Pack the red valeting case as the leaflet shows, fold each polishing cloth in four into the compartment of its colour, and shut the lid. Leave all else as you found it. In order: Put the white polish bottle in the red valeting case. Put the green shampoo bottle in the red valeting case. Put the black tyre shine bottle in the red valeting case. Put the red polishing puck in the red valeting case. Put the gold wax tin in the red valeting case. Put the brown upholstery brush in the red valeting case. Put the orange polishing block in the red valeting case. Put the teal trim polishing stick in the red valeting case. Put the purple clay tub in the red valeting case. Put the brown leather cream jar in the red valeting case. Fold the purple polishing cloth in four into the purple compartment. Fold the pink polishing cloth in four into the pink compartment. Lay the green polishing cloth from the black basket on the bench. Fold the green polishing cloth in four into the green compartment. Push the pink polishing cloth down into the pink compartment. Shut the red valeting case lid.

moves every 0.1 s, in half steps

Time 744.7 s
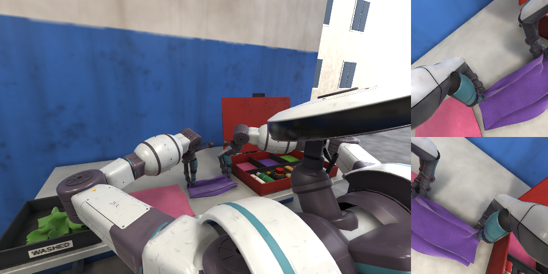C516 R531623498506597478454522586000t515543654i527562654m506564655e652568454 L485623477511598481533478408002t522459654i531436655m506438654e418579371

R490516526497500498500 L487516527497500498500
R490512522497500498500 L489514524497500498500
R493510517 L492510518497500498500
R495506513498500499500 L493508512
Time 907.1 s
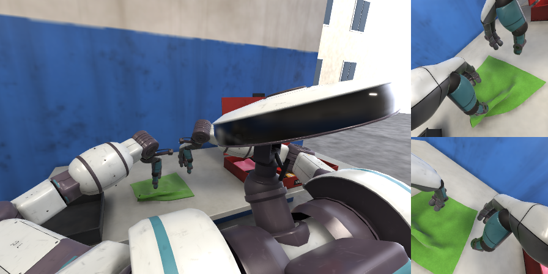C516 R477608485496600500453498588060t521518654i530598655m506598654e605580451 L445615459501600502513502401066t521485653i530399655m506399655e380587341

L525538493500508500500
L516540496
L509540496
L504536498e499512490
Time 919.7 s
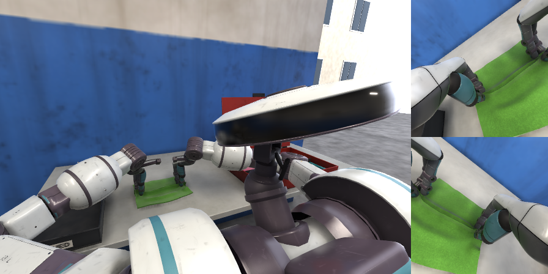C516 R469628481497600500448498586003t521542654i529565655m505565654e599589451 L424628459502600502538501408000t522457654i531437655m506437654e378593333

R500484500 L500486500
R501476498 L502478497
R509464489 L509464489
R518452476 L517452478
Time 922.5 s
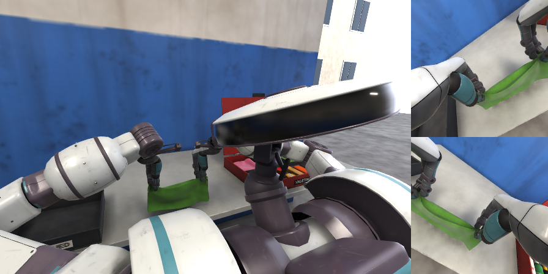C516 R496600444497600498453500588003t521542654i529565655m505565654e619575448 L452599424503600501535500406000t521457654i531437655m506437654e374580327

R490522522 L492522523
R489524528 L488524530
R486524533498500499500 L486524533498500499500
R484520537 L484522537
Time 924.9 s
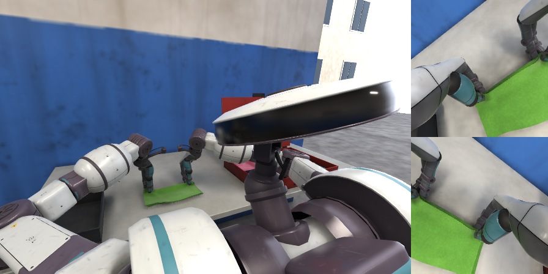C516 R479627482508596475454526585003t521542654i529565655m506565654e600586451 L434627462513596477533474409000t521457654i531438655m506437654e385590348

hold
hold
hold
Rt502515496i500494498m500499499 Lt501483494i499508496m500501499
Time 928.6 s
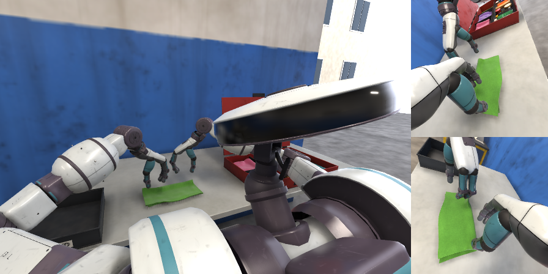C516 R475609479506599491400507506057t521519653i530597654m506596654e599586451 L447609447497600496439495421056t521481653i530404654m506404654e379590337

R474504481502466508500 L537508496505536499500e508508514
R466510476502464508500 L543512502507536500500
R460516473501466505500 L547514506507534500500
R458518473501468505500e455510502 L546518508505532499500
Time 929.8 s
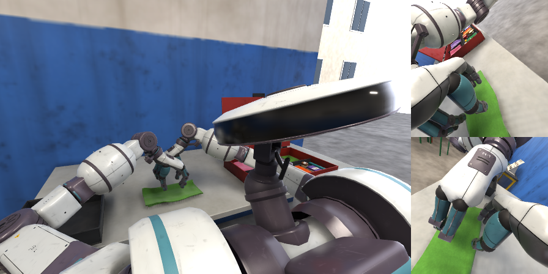C516 R458615469500600496409498459057t521519653i530597654m506596654e582593451 L466615450498600506409501459056t521481653i530404654m506404654e387597349

hold
hold
R502508501 L500508500
R502518501 L502516501502500501500
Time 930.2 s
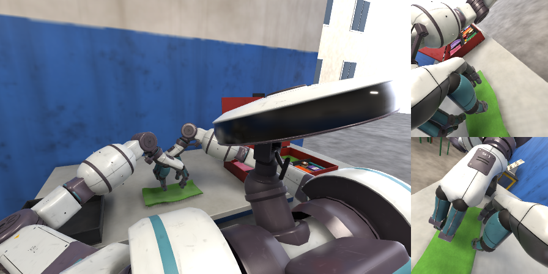C516 R458616469500600496409499460057t521519653i530597654m506596654e582593451 L466616450498600506409501459056t521481653i530404654m506404654e387597348

R503528499 L502528501
R503534499 L502534501502500501500
R503538499 L500538500e497512489
R500538500 L501536498502500501500
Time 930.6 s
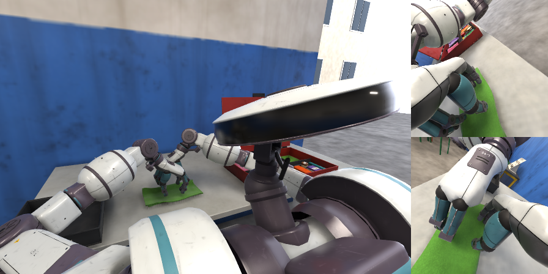C516 R459624469500600496409499460057t521519653i530597654m506596654e583597450 L467624450497600508409501459056t521481653i530404654m506404654e387600347

R498530499e504508498 L500530500
R498522499 L500522500
L498512499
hold
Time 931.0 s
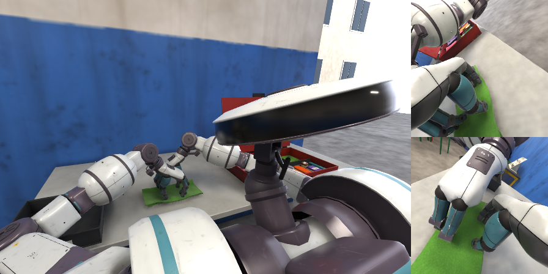C516 R458627469500600496409498460056t521519653i530597654m506596654e583598450 L467627450497600508409501459056t521480653i530403654m506404654e387602346

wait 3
R500502500 Li500501500
R500504500m500500501 L500504500
R499508502t501501501 L500506500
R499508502 L500508500
Ri500499500
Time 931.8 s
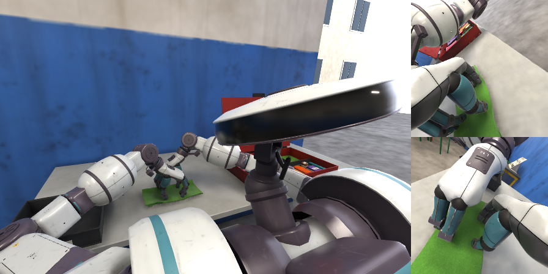C516 R458628469500600496409498459056t521520653i530597654m506596655e583598450 L467628450497600508409501459056t521480653i530404654m506404654e387602345

R500508500m499501500 Lm500499500
Lt501500499
hold
R499506502i500500501 Li501500500
hold
Rt501500499m500501500
Lt502500501
Rt500500499i501500500
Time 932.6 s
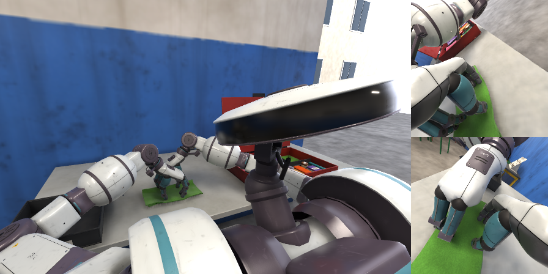C516 R458628469500600496409498459056t522520653i530596655m506596654e583598450 L467628450497600508409501459057t521481653i530404654m506404654e387602345

hold
Rt500503500i500495499m500497500 Lt501497500i500503500m500503500
Rt500505500i500494499m500495500 Lt500495500i500505500m500505500
hold
Ri500495500m500495500 Lt500496500i500505500m500505500
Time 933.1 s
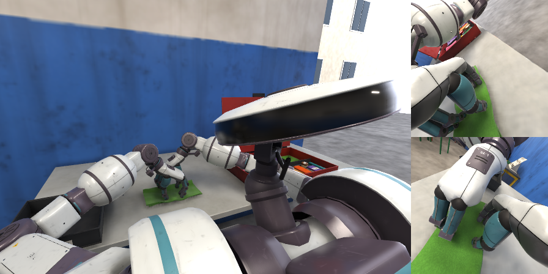C516 R458628469500600496409498459048t522523653i530591654m506592654e583598450 L467628449497600508409501459049t521477653i530408654m506408654e386602345

Rt500503500i500496500m500496500 Lt501496500i500505500m500505500
Rt500503500i500496500m500496500
Rt500503500i500496500m500496500 Lt501496500i500504500m500505500
Rt500504500i500496500m500496500 Lt501496500i500504500m500504500
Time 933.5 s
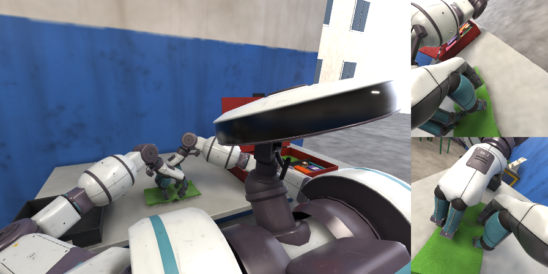C516 R458628469500600496409498459041t522525653i530587654m506587654e583598450 L467628449497600508409501459041t521474653i530413654m506413654e387602345

Ri500496500m500496500 Lt500496500i500504500m500504500
Rt500504500i500495500m500496500 Lt500496500i500504500m500505500
Rt500504500m500496500 Lt500496500i500504500
Ri500495500m500496500 Lt501495500i500504500m500505500
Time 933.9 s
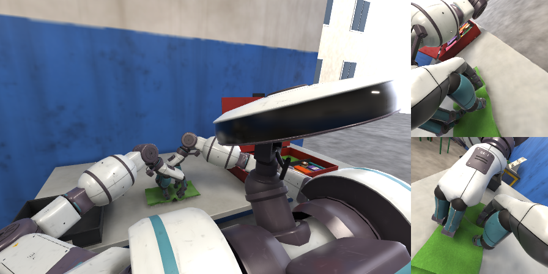C516 R458628469500600496409498460033t522529653i530582655m506582654e583598450 L467628449497600508409501459033t521471653i530417654m506418654e387602345

Rt500504500i500495500m500496501 Lt501495500i500504500m500505500
Rt499504500i500495500m500496501 Lt501495500i500504500m500505500
Rt499504500i500495500m500496500 Lt501495500i500504500m500505500
Rt499504500i500494500m500495500 Lt501495500i500505500m500505500
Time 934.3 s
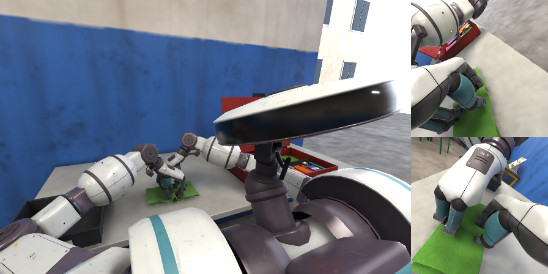C516 R458628469500600496409498460024t522533653i530577655m506578654e583598450 L467628449497600508409501459023t521466653i530422654m506423655e387602345

Rt500504500i500494500m500495500 Lt500495500i500505500m500505500
Rt500505500i500494500m500496500 Lt500495500i500505500m500505500
R501508503t500505500i500493499m500495500 Lt500494500i500505500m500505500
Rt500505500i500493499m500495500 Lt501494500i500505500m500506500
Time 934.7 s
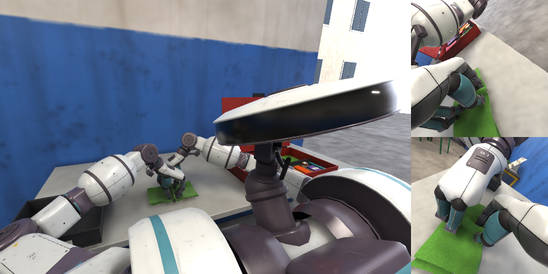C516 R458628469500600496409498459015t522536653i530571655m506573655e583598450 L467628449497600508409501459014t520462654i530428655m506428655e387602345

Rt499506500i500493499m500495500 Lt501493500i500505500m500506500
R499506502t499506500i500494500m500495500 Lt501492499i500505500m500507499
Rt499502500i500494500m500494500 Lt501497499i500506500m500502499
Ri500498499m500494499 Li500507500
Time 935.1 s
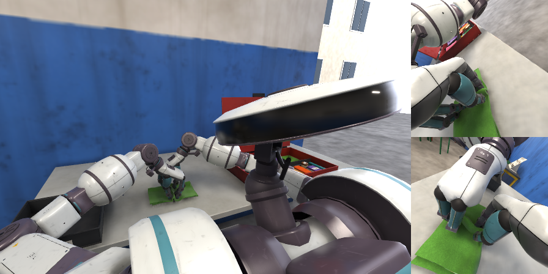C516 R458627468500600496409498460011t522536654i530567656m506568656e583598450 L467628449497600508409501459010t520461654i530431656m506431656e387602345

R501508503m500493499 Lt501495499i500505499m500503499
Rm500493499 L499508502t502488497i500505497m500505498
Rm500496499 Lt502482495i500508495m500508497
Rt500511497i499494498m500498498 Lt503476493i500511494m501509496
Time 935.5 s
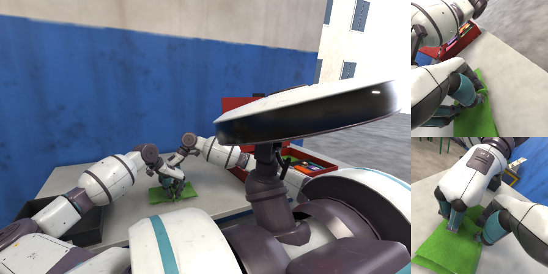C516 R458627468500600496409498459010t522536654i530568655m506564655e583598450 L467628450497600508409501459006t520459653i530433655m505432655e387602346

Rt500517496i499490497m500497497 Lt503478494
Rt501520495i499488496m500496497 Li499511496
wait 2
Ri500488496m501495498
Rt500518495
Rt501522493i500486494m501494497 Lt503478493i499513495m500509496
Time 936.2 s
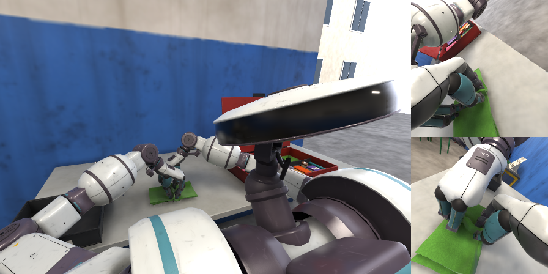C516 R458628468500600496409498460006t523539654i530566655m506565654e583598450 L467628450497600508409501459005t520458654i530434655m506432655e387602346

Rt501523493i499485494m500493497
L500506500
R501506503
hold
hold
Rt501523493
hold
hold
Rm501493497
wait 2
R501504503 L499504502
hold
R501502503 L500502500
R501500503 L500498500
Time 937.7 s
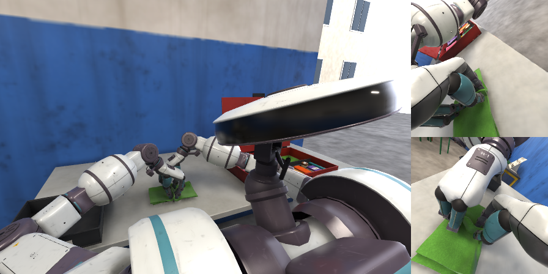C516 R458627469500600496409498460005t523539654i530566655m506564655e584598450 L467627450497600508409501459005t520458654i530434655m505432655e387602346

R499494502 L500494500
R499490502 L500492500
R499484502i499485495 L500484500
R500480500 L500478500
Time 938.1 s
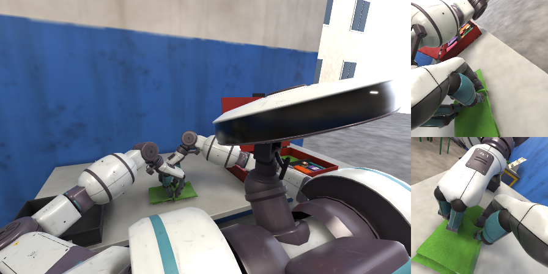C516 R458625469500600496409498460005t523539654i530566655m506563654e583597450 L467625450497600508409501459005t520458654i530434655m505432655e387601346

R500472500t501524493 L500472500
R500466500502500501500i500485494 L501468498502498501500
R500458500503500502500t501525492i500485494m500493497 L500458500504498500500
R500454500503500502500i499484494 L498452499504500500500
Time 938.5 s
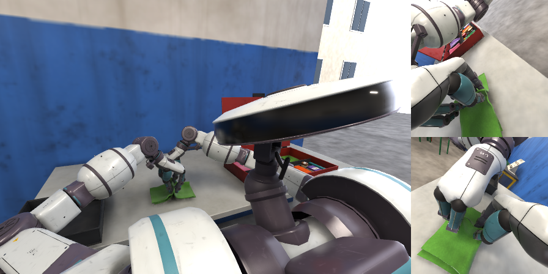C516 R458618469499600497409498460004t523539654i530565655m506563655e583594451 L467619450497599510409501459005t520458654i530434655m505431655e386598347

R500450500504500500500 L499448497503500502500
R500448500504500500500t501525492m501493497e499468506 L501450498503500502500
R500448500503500502500t501526492m501493497e500468507 L503450499m501510496
R500450500503500502500e500472504 L500450500503500502500e496470507
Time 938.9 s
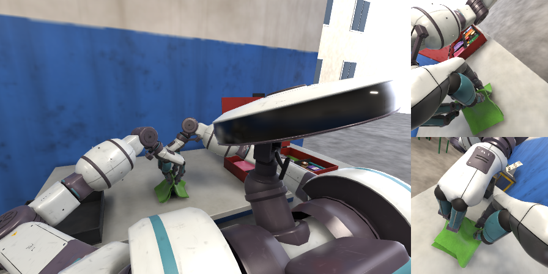C516 R458607468498600500408498460004t522539655i528565655m505562655e583588452 L467608450496599512409502459005t520458654i530434655m505431656e386594349

R500450500503498502500i501484494e495474504 L500450500503500502500e497468505
R500450500503498502500m501492497 L499448497503500502500t504477493
R500452500504500500500i500483493m501492496 L499450497
R500452500 L500450500502500501500
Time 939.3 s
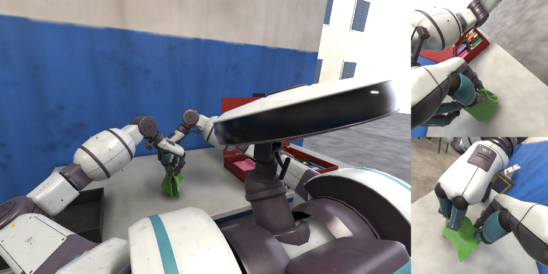C516 R458597468497600502409499459003t523539655i531564655m505561655e582583453 L467597450495599514409501459005t520458654i530434655m506432656e386588350

R500450500503500502500t500527491 L500450500504500500500
R500450500 L501450498m501510495
R502454501503500502500 L501452498503500502500i500514495
R502460501e498472503 L501458498
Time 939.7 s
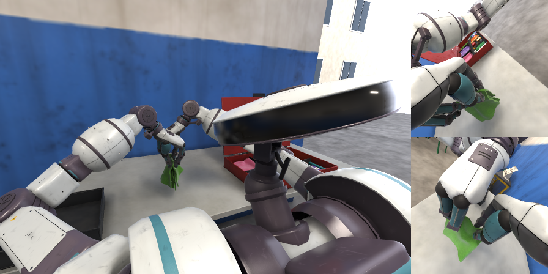C516 R458586468496600504409498459003t523539655i531564655m505561655e580578453 L467586450494598517409502459005t520458654i530434655m506432656e386583352

R502470501 L500468500502500501500e498478503
R502478501502500501500 L498478499
R499488502 L498488499t503476492
hold
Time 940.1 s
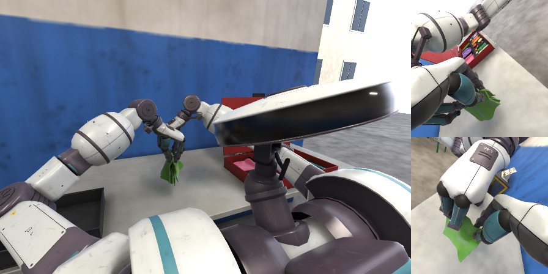C516 R458581468495600506409498459003t523539655i531564655m505561655e580575453 L467581450494598518409502459004t520458654i531435655m506432656e386580353

hold
hold
R502500501
hold
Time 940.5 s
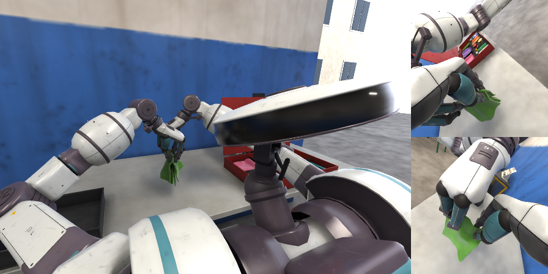C516 R458581469496600506409498459003t523539655i531564655m505561655e580575453 L467581450494598518409502459004t520458654i531435655m506432656e386580353

hold
hold
hold
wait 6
B500498500
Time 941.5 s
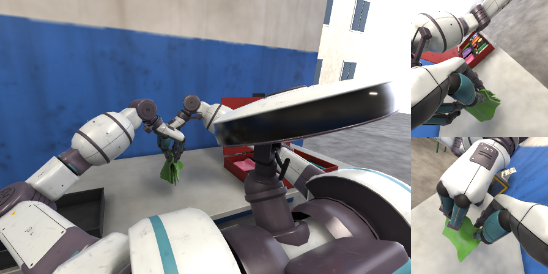C516 R458581468496600506409498459003t523539655i531564655m505561655e580575453 L467581450494598518409502459004t520458654i531435655m506432656e386580353

B500496500
B500494500
B501492500
B501490500
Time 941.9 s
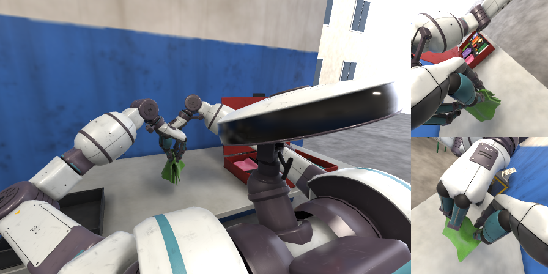C516 R460581469496600506409498459003t523539655i531564655m505561655e583575455 L469581451494598518409502459004t520458654i531435655m506432656e388580354

B501488500
B501486500
B501484500
B501482500
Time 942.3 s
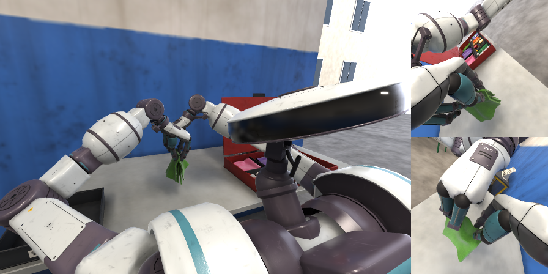C516 R465581472496600506409498459003t523539655i531564655m505561655e588575457 L474581453494598518409502459004t520458654i531435655m506432656e393580357

B501480500
B502478500
B502477500
B502475500
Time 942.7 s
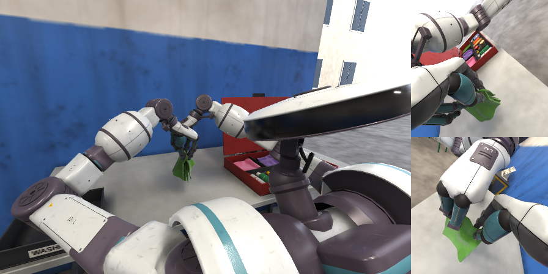C516 R473581477496600506409498459003t523539655i531564655m505561655e596575462 L482581458494598518409502459004t520458654i531435655m506432656e401580361

B502474500
B502472500
B502471500
B502469501
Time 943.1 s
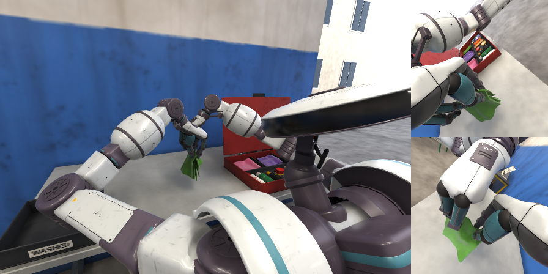C516 R484581482496600506409498459003t523539655i531564655m505561655e606575467 L492581463494598518409502459004t520458654i531435655m506432656e411580367

B502468500
B502467500
B502465500
B502464500
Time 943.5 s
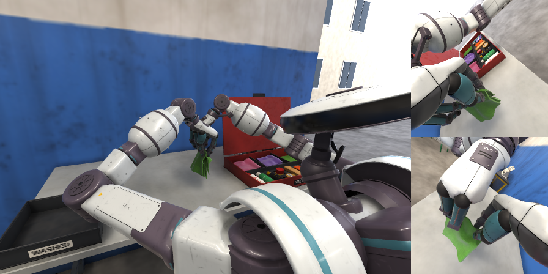C516 R496581489496600506409498459003t523539655i531564655m505561655e618575474 L504581470494598518409502459004t520458654i531435655m506432656e424580373

B502463500
B503463500
B503462500
B503461500
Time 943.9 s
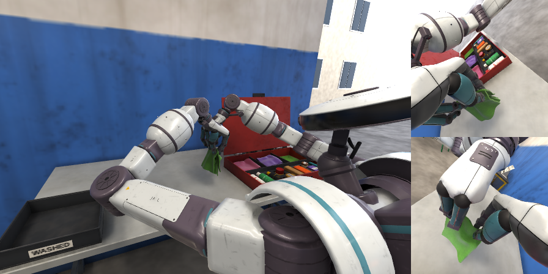C516 R510581496496600506409498459003t523539655i531564655m505561655e632575481 L518581477494598518409502459004t520458654i531435655m506432656e438580381

B503460500
B503459500
B503459500
B502458501
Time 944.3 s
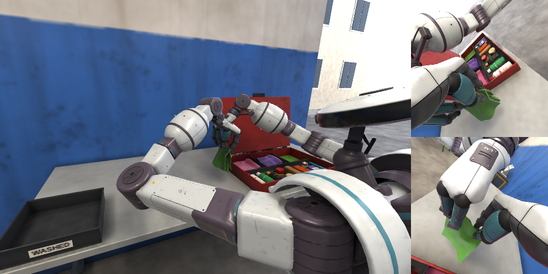C516 R523581503496600506409498459003t523539655i531564655m505561655e647575489 L532581484494598518409502459004t520458654i531435655m506432656e453580389

B502458501
B503458500
B503458500
B503458500
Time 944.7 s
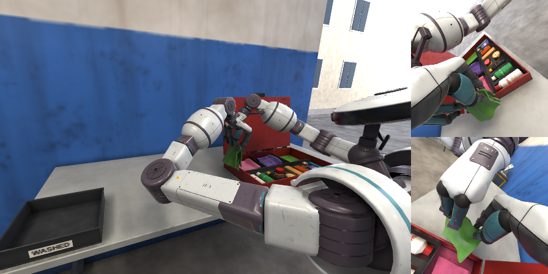C516 R541581512496600506409498459003t523539655i531564655m505561655e663575498 L549581494494598518409502459004t520458654i531435655m506432656e469580397

B503458500
B503459500
B503459500
B503459500
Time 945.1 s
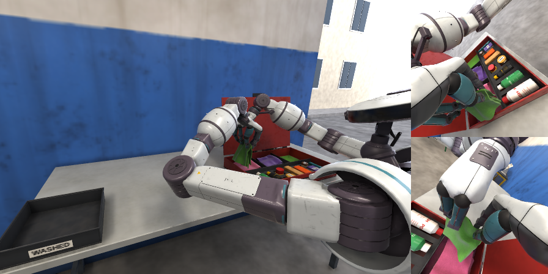C516 R556581521496600506409498459003t523539655i531564655m505561655e679575506 L565581502494598518409502459004t520458654i531435655m506432656e484580405

B503459500
B502460500
B502461500
B503462500
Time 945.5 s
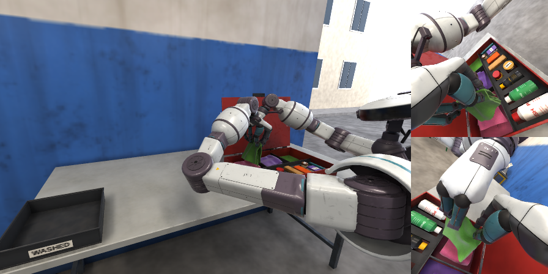C516 R572581529495600505409498459003t523539655i531564655m505561655e694575514 L580581510494598518409502459004t520458654i531435655m506432656e499580413

B503462500
B503463500
B502464500
B502466500
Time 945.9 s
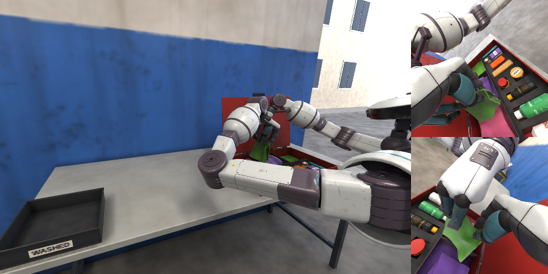C516 R585581537496600505409498459003t523539655i531564655m505561655e708575522 L594582518494598518409502459004t520458654i531435655m506432656e513580421

B502467500
B502468500
B502469501
B502471500
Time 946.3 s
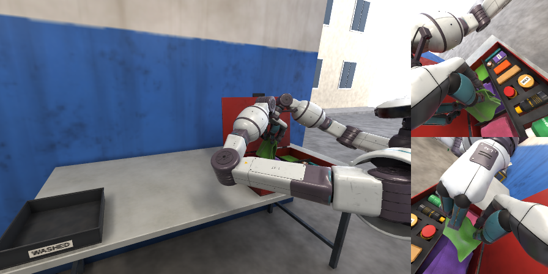C516 R597581543495600505409498459003t523539655i531564655m505561655e720575528 L606581524494598518409502459004t520458654i531435655m506432656e525580427

B502472500
B502474500
B502475500
B502477500
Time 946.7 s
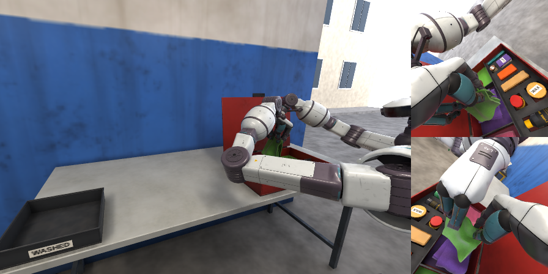C516 R607581548495600505409498459003t523539655i531564655m505561655e730575533 L616581529494598518409502459004t520458654i531435655m506432656e535580433

B501479500
B501480500
R498500499 B501482500
B501484500
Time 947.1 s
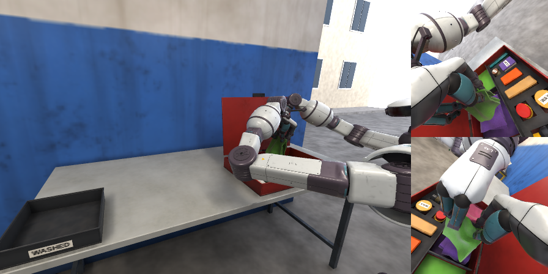C516 R614581552496600505409498459003t523539655i531564655m505561655e737575537 L622581533494598518409502459004t520458654i531435655m506432656e543580436

B501486500
B501488500
B501490500
B501492500
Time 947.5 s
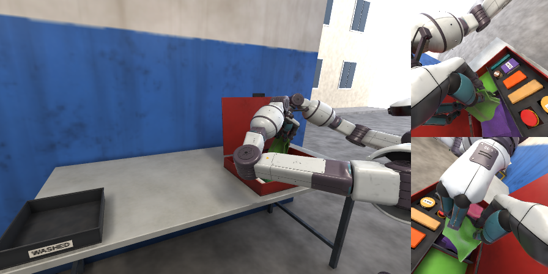C516 R620581555495600505409498459003t523539655i531564655m505561655e742575540 L628581536494598518409502459004t520458654i531435655m506432656e547580439

B501494500
B500496500
hold
hold
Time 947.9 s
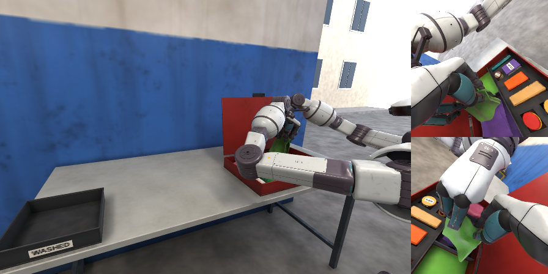C516 R621581556495600505409498459003t523539655i531564655m505561655e743575541 L630581537494598518409502459004t520458654i531435655m506432656e549580440

hold
hold
hold
hold
